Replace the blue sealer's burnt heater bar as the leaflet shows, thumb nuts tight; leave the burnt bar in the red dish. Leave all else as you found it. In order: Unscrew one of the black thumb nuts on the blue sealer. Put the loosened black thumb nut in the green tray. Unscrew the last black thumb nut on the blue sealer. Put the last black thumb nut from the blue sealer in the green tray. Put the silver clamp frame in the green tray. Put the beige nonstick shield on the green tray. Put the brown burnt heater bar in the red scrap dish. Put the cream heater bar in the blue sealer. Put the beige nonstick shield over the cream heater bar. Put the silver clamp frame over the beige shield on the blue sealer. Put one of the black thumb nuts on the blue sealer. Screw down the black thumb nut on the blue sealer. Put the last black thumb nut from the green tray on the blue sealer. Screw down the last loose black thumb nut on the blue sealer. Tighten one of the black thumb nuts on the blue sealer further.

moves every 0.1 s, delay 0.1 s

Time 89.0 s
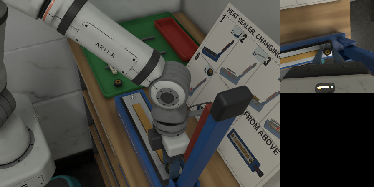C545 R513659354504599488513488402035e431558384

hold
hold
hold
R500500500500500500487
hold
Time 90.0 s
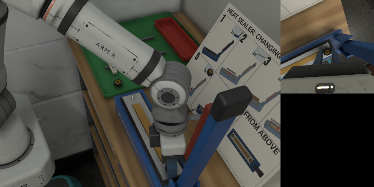C545 R514659354504599488500488401028e431558384

R500500500498463505500
R500500500497445507500
R500500500496439508500
R500500500497437508500
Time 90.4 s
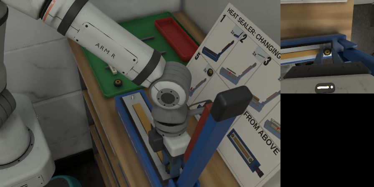C545 R512659355503599488543488411028e431558384

R500500501497437508500
R500500501497438508500
R499500501496438508500
R499500501497437509500
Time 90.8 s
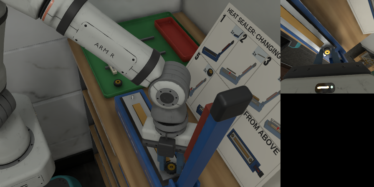C545 R510659354504599486597493478027e431558384

R499501501497437509500
R499501501497438509500
R499500500496438509500
R499500500496438509500
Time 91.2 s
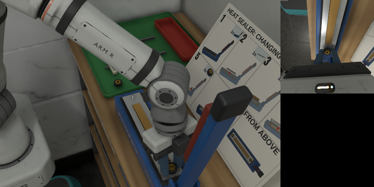C545 R510659352505599485578505562027e431558384

R499500500496438509500
R499500500495437509500
R499500500495437509500
R499500500495437508500
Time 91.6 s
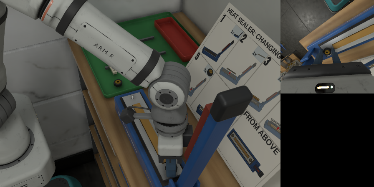C545 R511659350507599486501514599028e431558384

R499500500496438508500
R499500500496438508500
R499500500496438509500
R499500500497450507500
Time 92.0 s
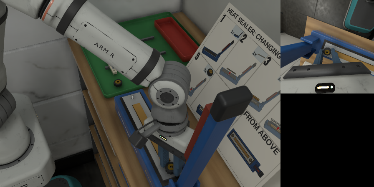C545 R513658350507599487423514562028e431558384

R499501500499474504500
hold
hold
hold
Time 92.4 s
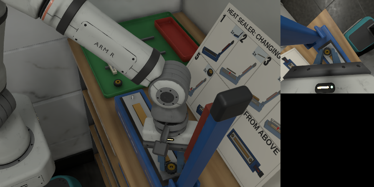C545 R514658350507599488403510521027e431558384

R499501500500500500514
R499501500500500500507
hold
hold
R500500500501514499500
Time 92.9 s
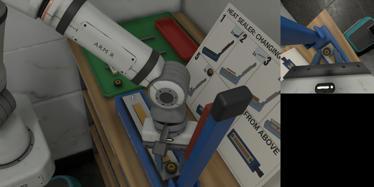C545 R514658350507599488403510521035e431558384

R500500500502537496500
R501500500503555493500
R500500500503562492500
R500500500503563492500
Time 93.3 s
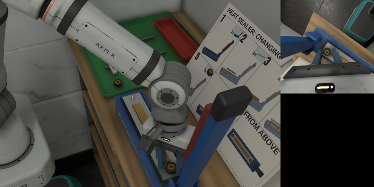C545 R513659350507599487422513561034e431558384

R500500500503562492500
R500499500503562492500
R500499500503562492500
R500500500503563492500
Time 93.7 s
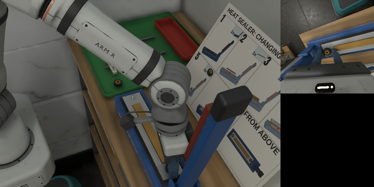C545 R511659350506599485500515599034e431558384

R500500500503563492500
R500500500504562492500
R500500500504562491500
R500500500503562491500
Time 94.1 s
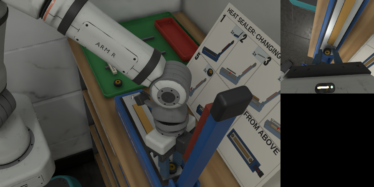C545 R510659352504599485578506562034e431558384

R500500500503562492500
R500500500503562492500
R500500500503563492500
R499500500503563492500
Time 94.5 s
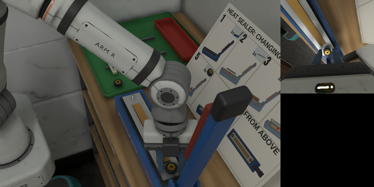C545 R510659354503599486598494479034e431558384

R500500500504562492500
R500500500504562491500
R500500500503563491500
R500500500502549494500
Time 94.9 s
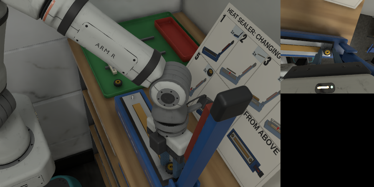C545 R512659355503599489544488411034e431558384

R500500500501525497500
hold
R500499500500501500500
hold
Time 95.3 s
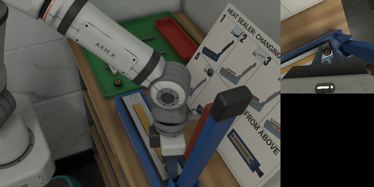C545 R513659354504599489500489401034e431558384

hold
R499500500500500500488
hold
R500500500
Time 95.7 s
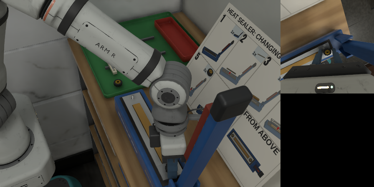C545 R514659354504599489500489401033e431558384

hold
R500500500499486501500
R500500500498463505494
R500500500497445507500
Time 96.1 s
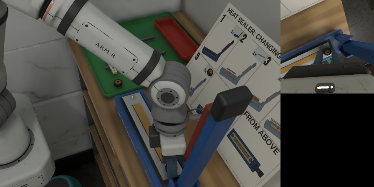C545 R513659354504599489506488401028e431558384

R500500500496439508500
R500500501496438508500
R500500501496437508500
R500500501497437508500
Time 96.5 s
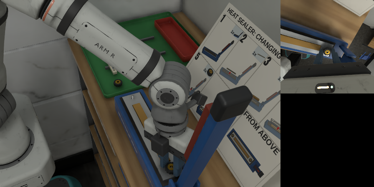C545 R511659354503599487578489438028e431558384

R500500501497438509500
R499500501497438509500
R499500501497437509500
R499500501497437509500
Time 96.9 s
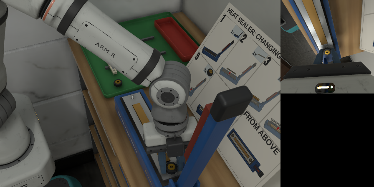C545 R510659353504599485598500522027e431558384

R499500500497438509500
R499499500496438509500
R500499500496438509500
R500499500495437509500
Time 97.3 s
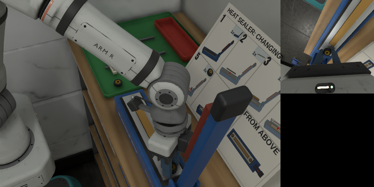C545 R510659351506599486544510589027e431558384

R500499500496437509500
R500499500496437508500
R499500500496438508500
R499500500496438507500
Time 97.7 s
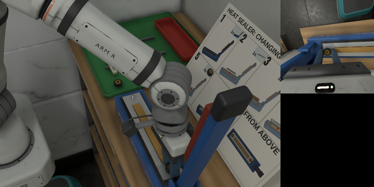C545 R512659349506599487457514589027e431558384

R499500500496437508500
R499500500497450506500
R499500501498474504500
hold
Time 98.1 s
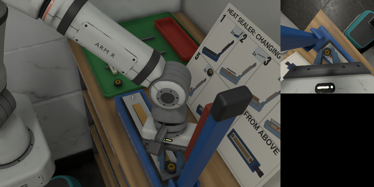C545 R514658350507599488404510527027e431558384

R499500501
hold
R499500501501501500515
R499500501500501500508
hold
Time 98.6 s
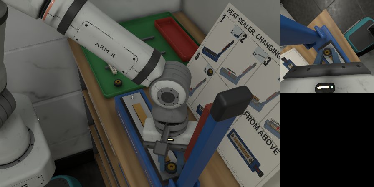C545 R514658350507599487403509521027e431558384

R500500500500500500500
R500500500501513498500
R500500500502537495500
R500500500503555493500
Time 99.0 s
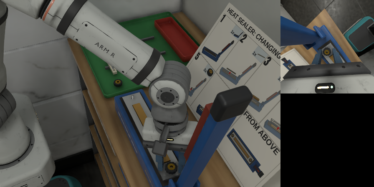C545 R514658350507599487404510527035e431558384

R500500499504562492500
R500500500504563492500
R500500500503562492500
R500500500503562492500
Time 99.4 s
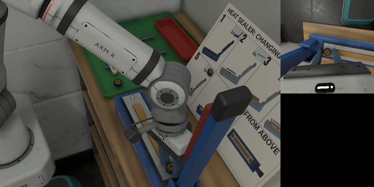C545 R512659349507599486457515589035e431558384

R500500500503562492500
R500499500503563492500
R500500500503563492500
R500500500503562492500
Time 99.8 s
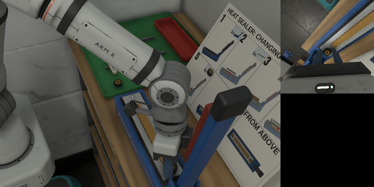C545 R510659351505599485543512589035e431558384

R500500500504562491500
R500499500504562491500
R500500500503563492500
R500500500503563492500
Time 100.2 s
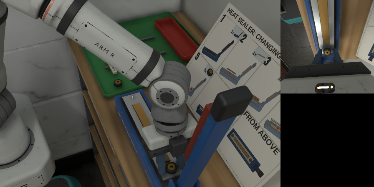C545 R510659353504599486597500523035e431558384

R500500500503562492500
R499499500503562492500
R500500500503562492500
R501500500503562491500
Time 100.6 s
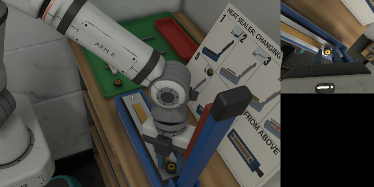C545 R511659354503599487578490439035e431558384

R500500500503562491500
R499500500503549493500
R500500500502526497500
hold
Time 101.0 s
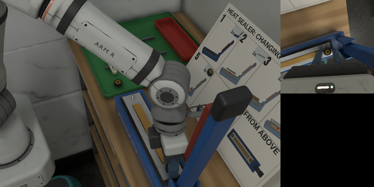C545 R513659354504599489507488401035e431558384

hold
hold
R500500500500500500487
hold
hold
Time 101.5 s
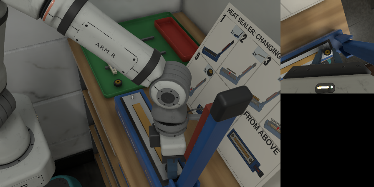C545 R514659354504599489500489401035e431558384

hold
hold
hold
R500499500499486502500
R500499500498463505500
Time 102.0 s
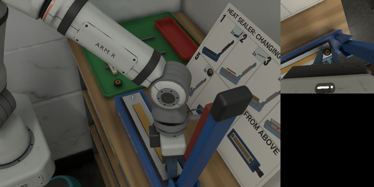C545 R514659354504599489500489401028e431558384

R500499500497445507500
R500499500496439507500
R500500500497438508500
R499499500497437508500
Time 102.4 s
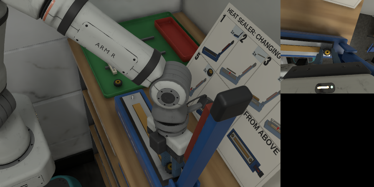C545 R512659354503599488562488422028e431558384

R499500500497437508500
R499500500497438508500
R499500500496438509500
R499500500496438509500
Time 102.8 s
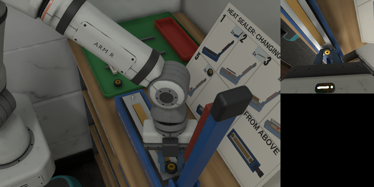C545 R510659353504599486600496500027e431558384

R499500500496437509500
R499500500496437509500
R499501500496438509500
R499501500496438509500
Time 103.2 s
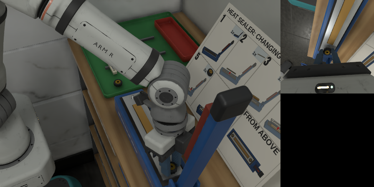C545 R510658351506599486563508578027e430558384

R499500500496437509500
R499500500495437509500
R500500500495438508500
R500500500495438508500
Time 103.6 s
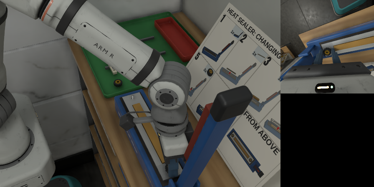C545 R512658350507599487478514597027e431558384

R500500500496437508500
R500501500496437508500
R500501500497451507500
R499501500499475504500
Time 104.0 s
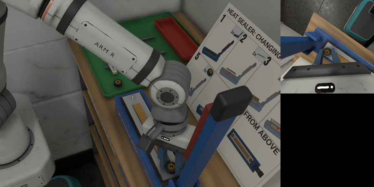C545 R514658350507599487410512543027e431558384

R499501500500492501500
R499501500500499500500
hold
R499501500500501500514
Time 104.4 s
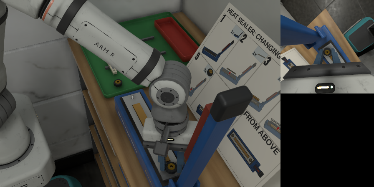C545 R514658350507599488403509521027e431558384

R499501500500501500508
R500500500
hold
hold
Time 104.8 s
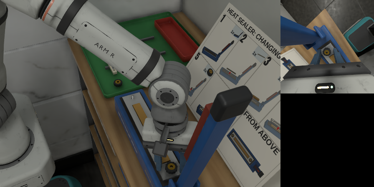C545 R514658350507599488403509521040e431558384

hold
R500500500501512498500
R500500500502533496500
R500500500502550494500
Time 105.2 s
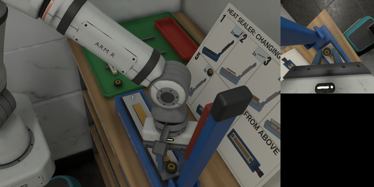C545 R514658350507599488404510527035e431558384

R500500500503556493500
R500500500503556492500
R500499500503556493500
R500500500503557493500
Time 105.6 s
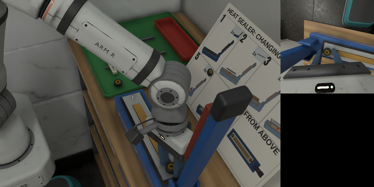C545 R512658349507599486449515585035e431558384

R500500500503557493500
R499500500503556493500
R500500500503556492500
R500500500503557492500
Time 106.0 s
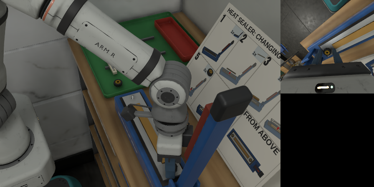C545 R510658350505599485527513595035e431558384

R500500500503557493500
R500499500503556493500
R500500500503556493500
R500500500503556492500
